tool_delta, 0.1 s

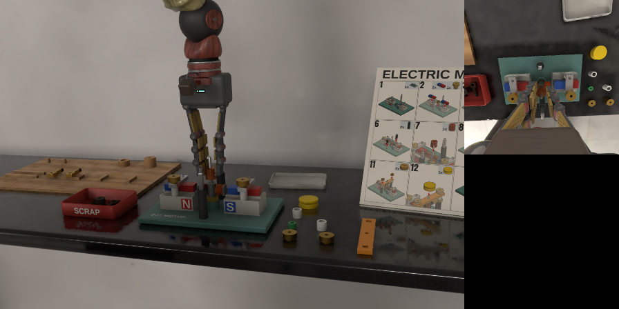R -56 272 957, 0 100 0, 95 0 -31, 19. Camera 376, -1 26 97, 100 5 0

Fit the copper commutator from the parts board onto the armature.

R501500505500500500495
